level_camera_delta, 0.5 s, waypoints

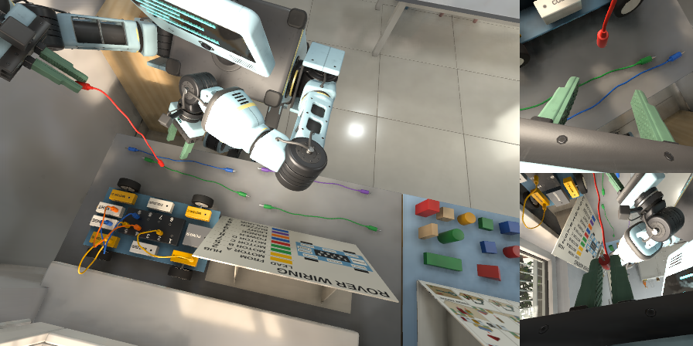R -320 413 353, 69 71 -18, 25 0 97, 11. L -210 716 386, -41 86 -31, -60 0 80, 65. Base. Camera 1565, 4 92 39, 100 -5 0

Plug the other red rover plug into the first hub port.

R500500500500500500489 L473499457502500501471 B500500500
